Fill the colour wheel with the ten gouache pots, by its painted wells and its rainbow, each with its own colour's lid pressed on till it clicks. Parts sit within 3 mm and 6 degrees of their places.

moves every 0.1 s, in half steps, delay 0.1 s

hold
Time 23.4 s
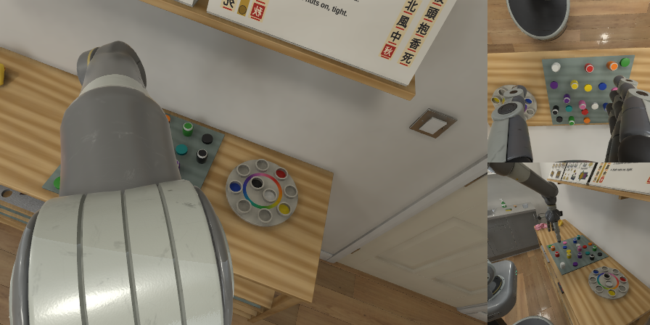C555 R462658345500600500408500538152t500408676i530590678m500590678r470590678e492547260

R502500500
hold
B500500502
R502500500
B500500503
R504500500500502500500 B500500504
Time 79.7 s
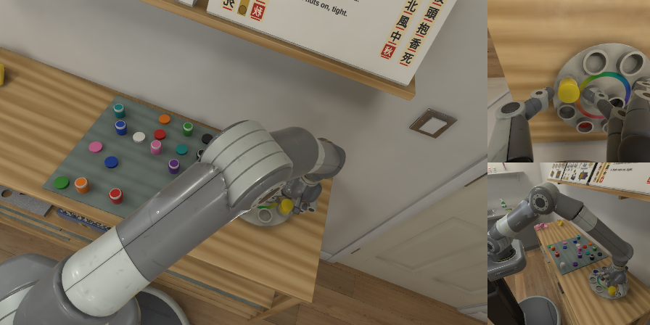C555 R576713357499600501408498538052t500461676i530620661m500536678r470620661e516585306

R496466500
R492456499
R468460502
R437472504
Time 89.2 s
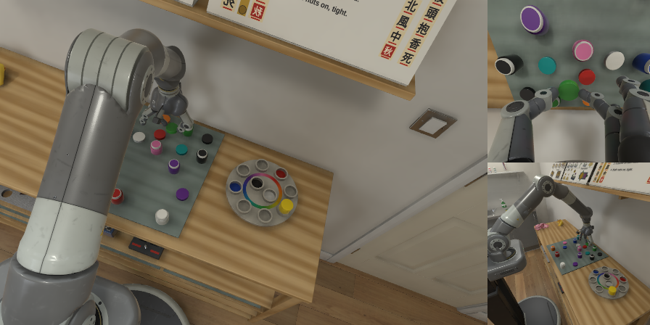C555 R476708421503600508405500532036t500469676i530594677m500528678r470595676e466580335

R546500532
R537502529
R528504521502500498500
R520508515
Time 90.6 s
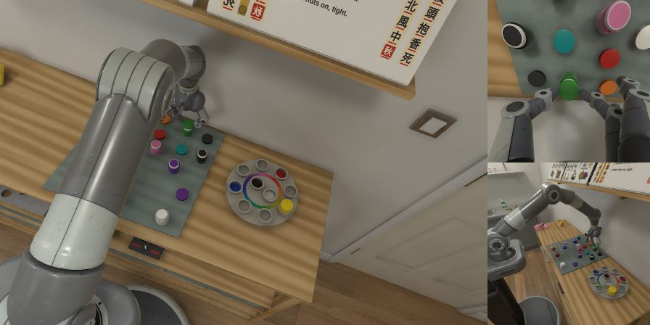C555 R487711429503600509405500531036t500469676i530594677m500528678r470595676e473590340

R500508500
R500508500
R500506500
R500504500
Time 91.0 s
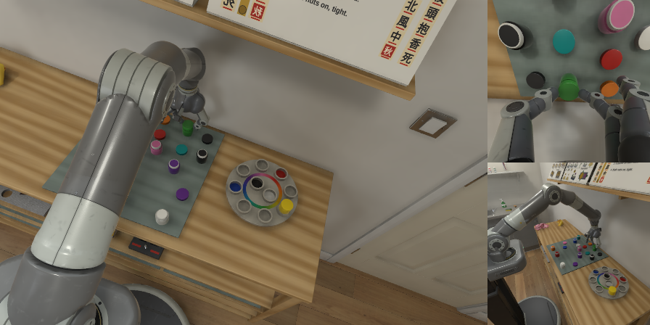C555 R487713429503600509405500531036t500469676i530594677m500528678r470595676e473591341

R500506500
R500506500
R500506500
R500506500
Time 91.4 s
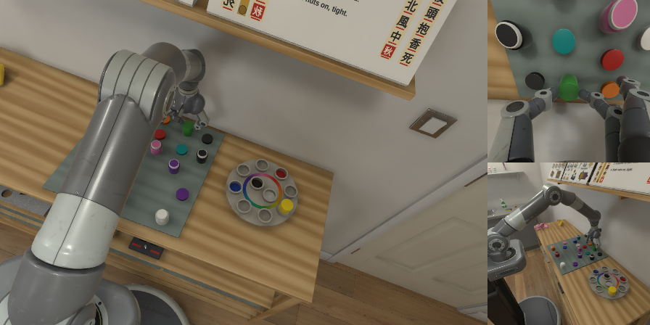C555 R487714429503600509405501531036t500469676i530594677m500528678r470595676e473591341

R500508500
R500508500
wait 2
R500510500t500511497i500505497m500482495r500504499
R500512500t500519493i500506497m500471489r500505498
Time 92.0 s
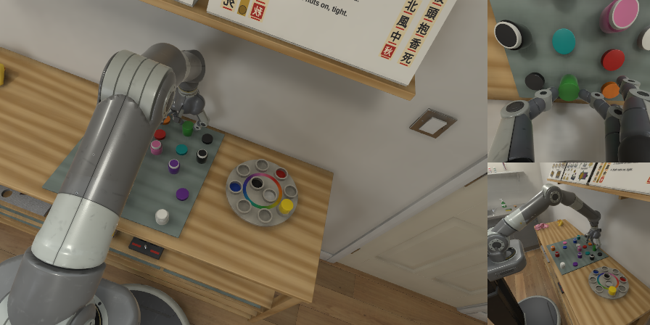C555 R487714429503600509405501531036t500469676i530594677m500528678r470595676e473591341

R500512500t500524491i500503498m500464485r500502499
R500514500i500499500r500498501
R498516500i500497501r500497501
R498518500t500522492i500497501r500497501
R498520500i500498501
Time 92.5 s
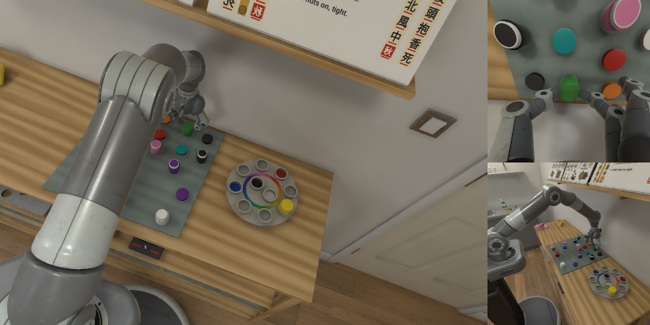C555 R488715429504600509405501531034t500471675i530597675m500528677r470597675e473592342

hold
hold
hold
hold
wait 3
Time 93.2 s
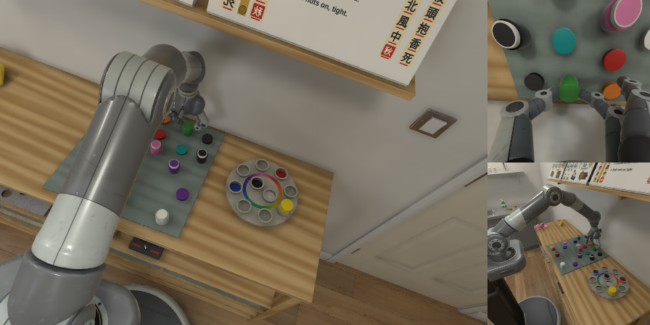C555 R487715430503600509405500531035t500470675i530595676m500528677r470595676e473592342

R498514498t500519494i500499501m500470489r500499501
R498508498t500517495m500473491
R498504500t500515496m500476492
R498500500t500514496m500478493
R498496500t500513496m500479493
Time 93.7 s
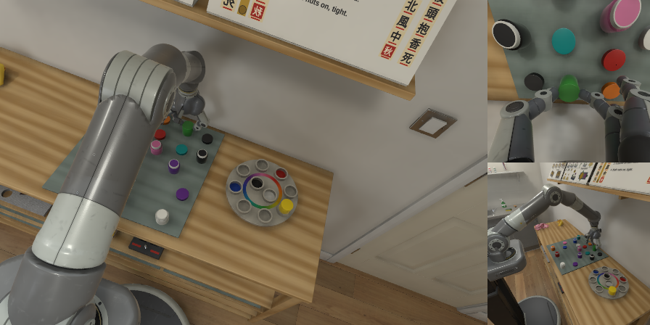C555 R487715430503600509405500531035t500470675i530594677m500528677r470595676e473592341

R500492500m500480494
R500486498t500512496m500481494e492494499
R500482498
R500480500t500512497
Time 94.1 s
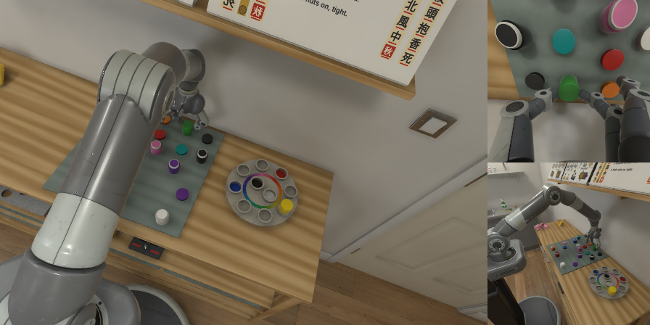C555 R487713429503600509405500531036t500469675i530594677m500528678r470594676e472591341

R502478500m500482495
R502476500
R500474500
R500476500
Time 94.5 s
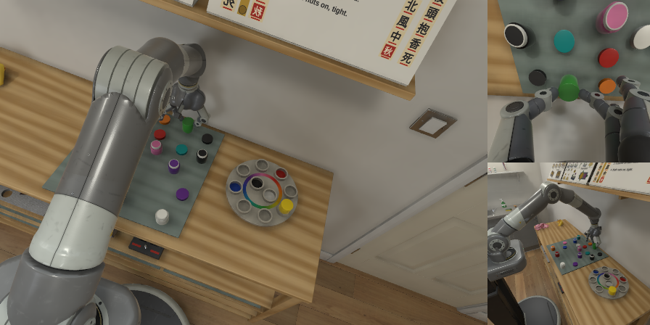C555 R487708429503600509405500531036t500469676i530594677m500528678r470594676e471588340

R500480500
R500484500
R500486500
R500490500
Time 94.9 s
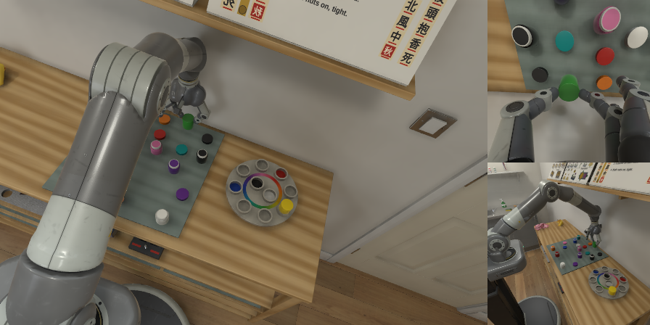C555 R487704429503600509405500531036t500470676i530594677m500529678r470594676e471586338

hold
hold
hold
hold
R505496495
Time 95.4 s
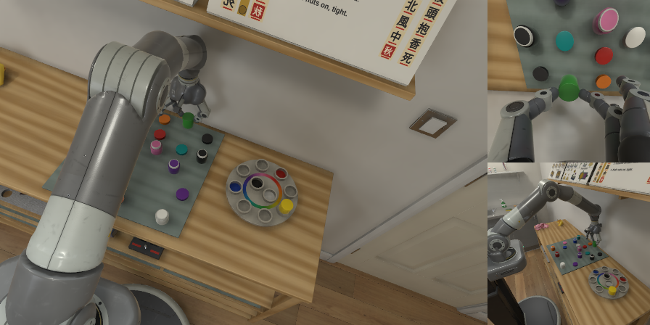C555 R487703430503600509405500531036t500470676i530594677m500529678r470594676e471586338

R509492489
R516488482
R521486474
R530488465500498500500t500511497m500481494
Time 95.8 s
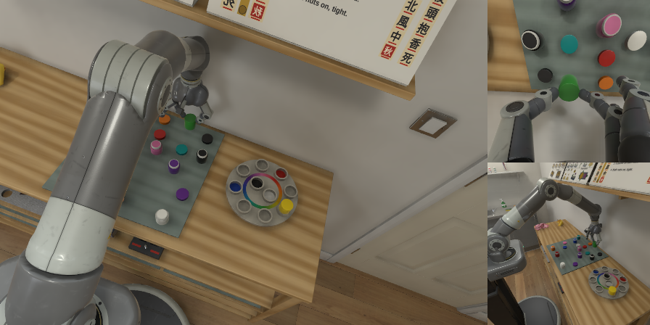C555 R490701427503600509405500531036t500470676i530594677m500529678r470594676e472584336

R540494452
R551496444498498500500
R556498438
R558500435500498502500
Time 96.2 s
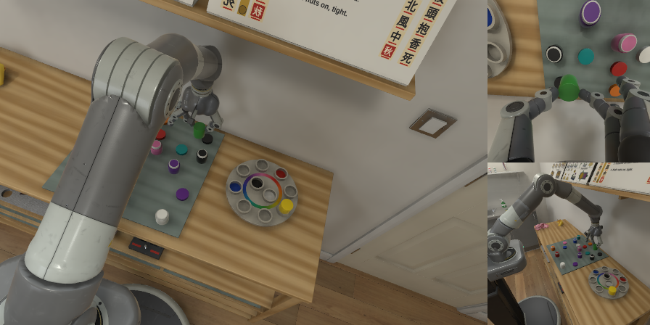C555 R500700416503600508404501529036t500469676i530594677m500529678r470594676e476578330

R559500433500496502500
R560498435
R560498437498498500500
R558500435498498500500
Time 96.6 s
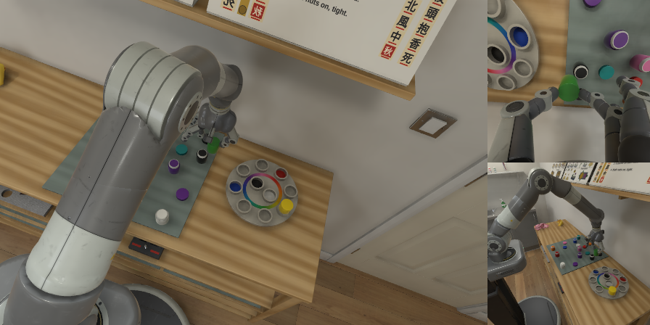C555 R513700401502600509404500527036t500469676i530594677m500529678r470594677e483572322

R561500433
R559500433500498500500
R558500435
R558500435498498500500
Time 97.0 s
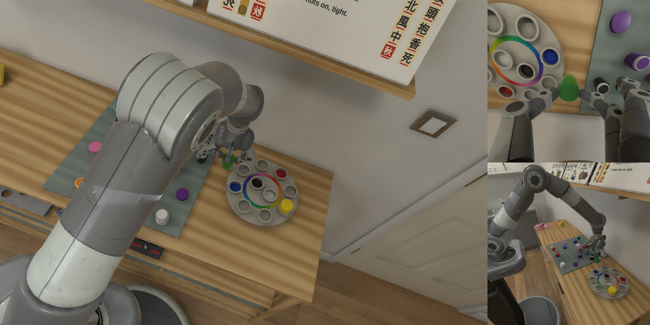C555 R526700386502600509403500525036t500469676i530594677m500529678r470594677e490568313

R558500435
R558500435500498500500
R558498435500496500500
R558498435
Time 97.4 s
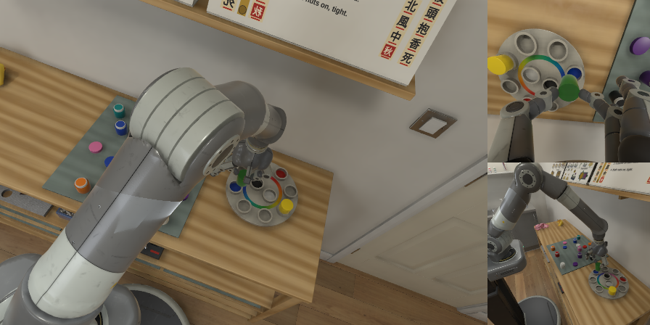C555 R539700372502600509403500524036t500469676i530594677m500528678r470594677e496566305

R558500437
R558500437500498500500
R558500435
R549506444
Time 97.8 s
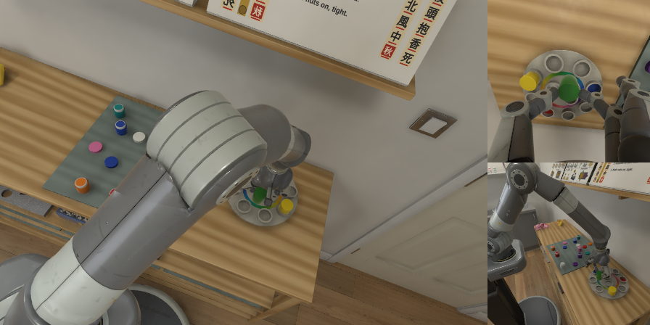C555 R552700358502600509402500522036t500469676i530594677m500528678r470594677e501565297

R538516456
R521528476
R507534493e512514514
R500528500
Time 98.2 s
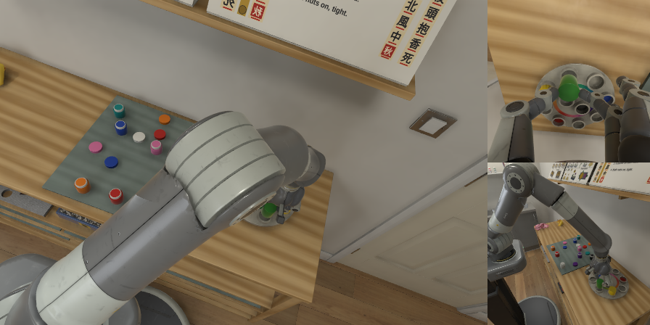C555 R559704350502600509402500522036t500469676i530594677m500528678r470594677e507567293

R500516500
R500508498
hold
hold
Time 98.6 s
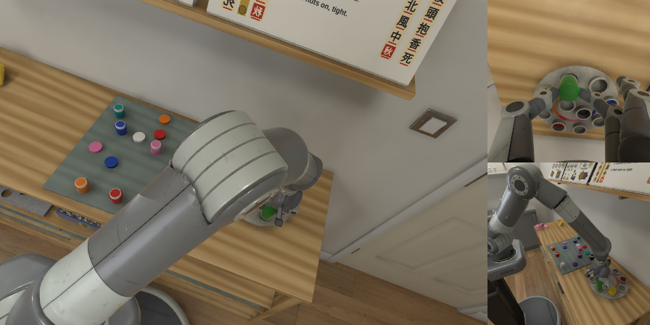C555 R559708349502600508402500522036t500469676i530594677m500528678r470594677e508569295

hold
hold
R498500500
R496502502500500498500
R496502502
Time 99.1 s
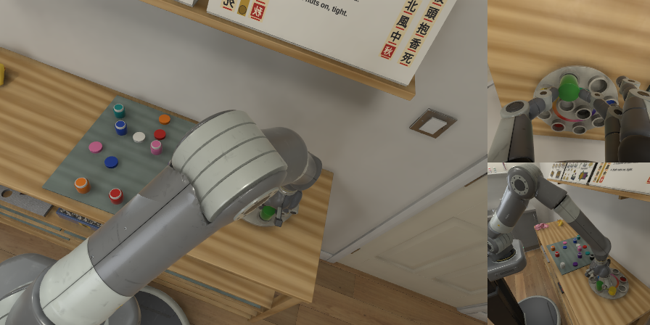C555 R559708350502600508402500522036t500469676i530594677m500528678r470594677e508569295

R498504502
R500506500
R500506500
R498506500
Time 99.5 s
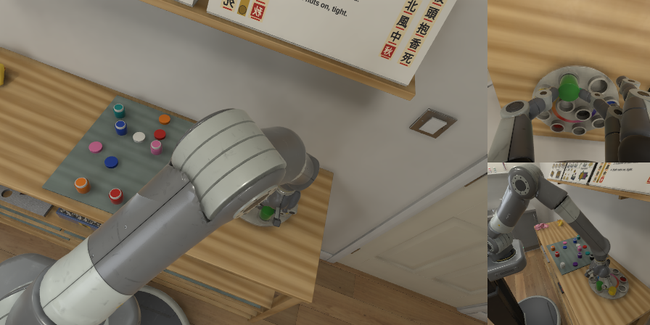C555 R559709350503600509402501522036t500469676i530594677m500528678r470594677e508569295

R498508500
R500508500
R500508500
R500508500
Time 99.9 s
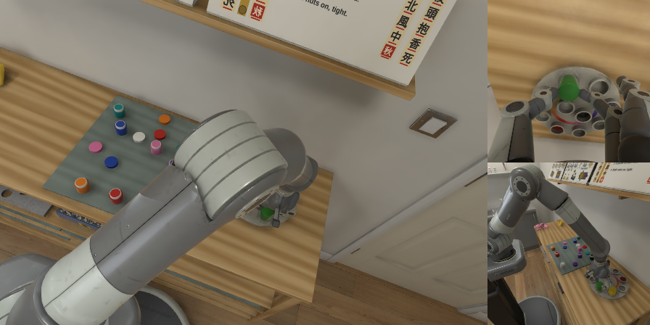C555 R559711350503600508402501522036t500469676i530594677m500528678r470594677e508570296

R500508500
R500506500
R498504500
hold
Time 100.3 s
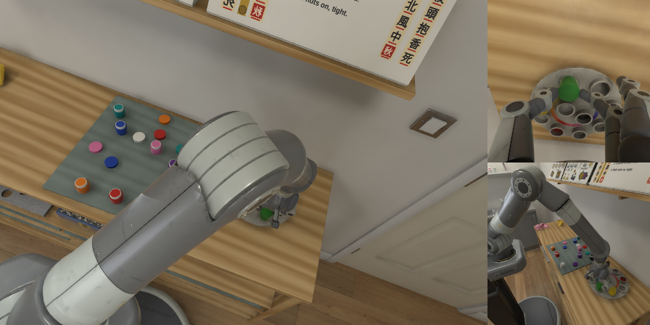C555 R559712350503600509402501522036t500469676i530594677m500528678r470594677e509571296

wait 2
Rt500505499m500490498
Rt500501500m500499500
R500502500t500499500m500501500
Rt500498500m500503500
Rt500496500m500504500
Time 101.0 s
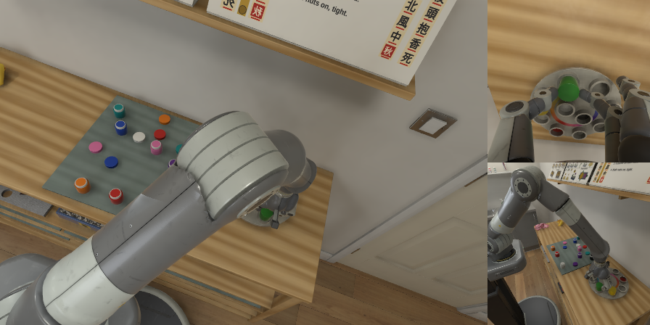C555 R558713350503600509402501522038t500468676i530594677m500529678r470594677e509571296

Rt500494500i500509496m500507500r500509496
Rt500494500i500517491m500505500r500517491
Rt500496500i500519489r500517490
Ri500516490r500516490
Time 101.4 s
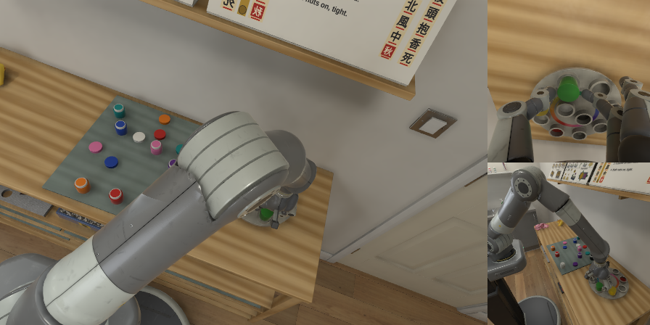C555 R558713350503600509402501522049t500463676i530602673m500535678r470602673e509571296

Ri500513490r500514489
Ri500510491r500511491
Ri500507494r500507494
Ri500505496
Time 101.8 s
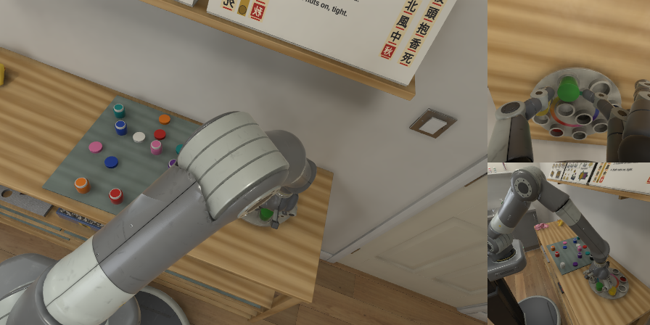C555 R558713350503600509402501522052t500461676i530620661m500536678r470620661e509571296

Rr500502498
hold
R500496500
R498490500
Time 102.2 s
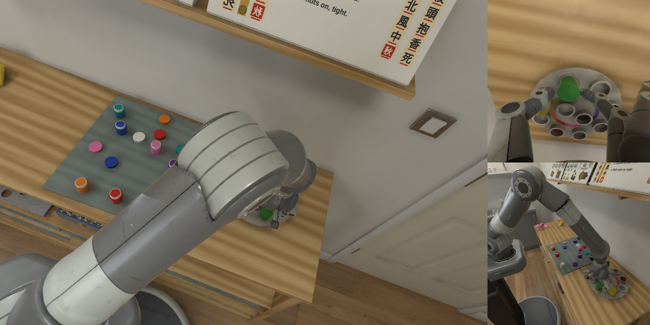C555 R558713350503600509402501522052t500461676i530625657m500536678r470624657e509571296

R498478500
R498466500
R489462507
R472464517
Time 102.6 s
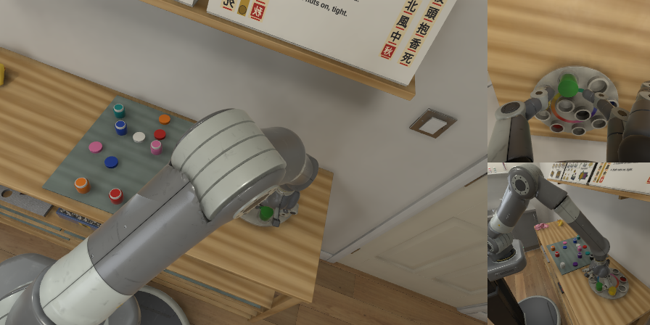C555 R558708350503600509402501522052t500461676i530625657m500536678r470624657e507569295

R452474530500504500500
R432488542498510502500
R420498549498518502500
R415502554498528502500
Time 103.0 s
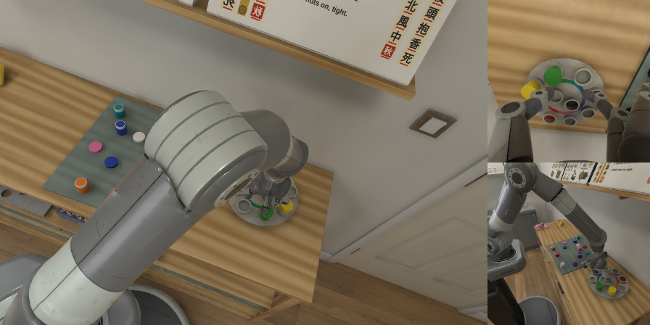C555 R548702356503600508403501526052t500461676i530625657m500536678r470624657e500564297

R411500554498532502500
R411500554498532502500
R411500554500532502500
R411500554500532502500
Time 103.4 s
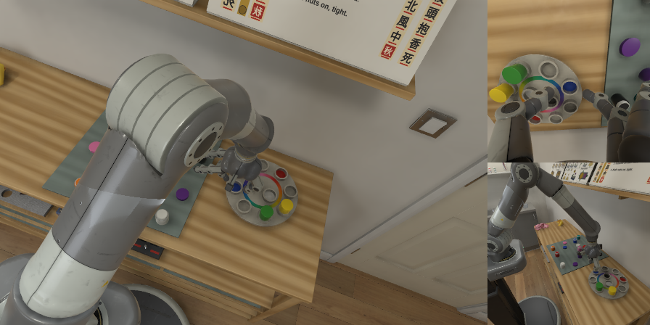C555 R529703368504600506412500547052t500461676i530625657m500536678r470624657e489562306

R409500553498532504500
R409500553498532504500
R411500552498532502500
R409500551498534502500
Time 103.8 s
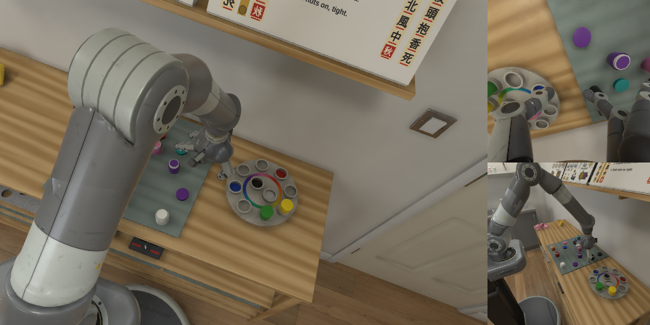C555 R509703380503600504427499568052t500461676i530625657m500536678r470624657e478563314

R411500554500534502500e441510535
R411500554500532502500
R411498552500532502500
R411498552498532502500
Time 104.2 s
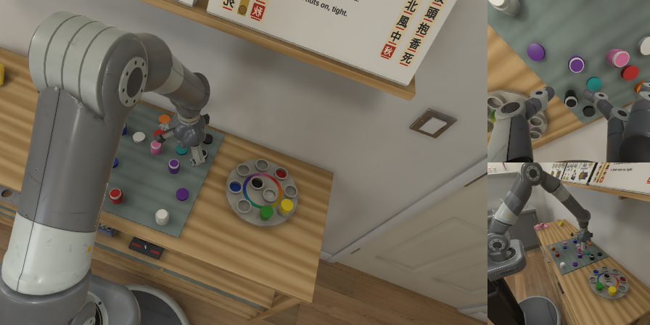C555 R489703391503600502447499585052t500461676i530625657m500536678r470624657e465565322

R411498554498532502500
R411502554500532502500
R413502552500532502500
R413500550500532504500
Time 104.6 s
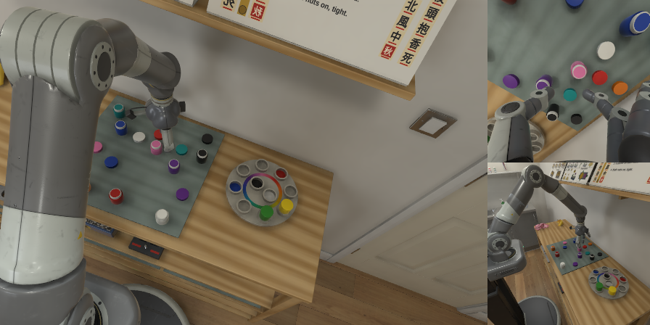C555 R469703403502600500470500595052t500461676i530625657m500536678r470624657e453569328

R415504550500524502500
R420510549
R439526537
R470548518
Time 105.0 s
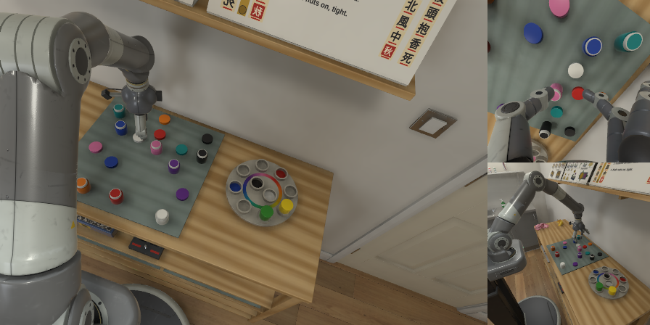C555 R450704414501600499488501599052t500461676i530625657m500536678r470624657e443576335

R493556505
R500548500
R500536500
R500524500
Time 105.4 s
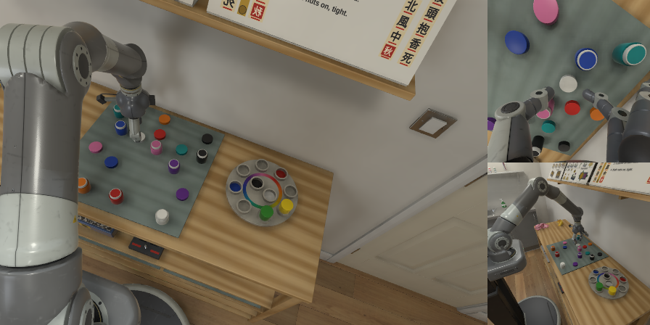C555 R446714416501600499487501599052t500461676i530625657m500536678r470624657e441584340

R500512500
hold
hold
hold
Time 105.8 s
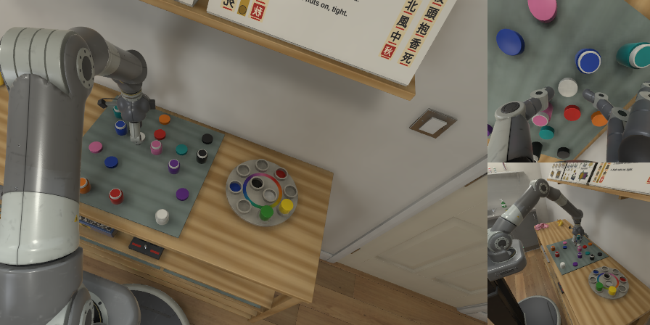C555 R446718416501600499487501599052t500461676i530625657m500536678r470624657e442585341

hold
R500504498
R500510498
R500514500
R500514500
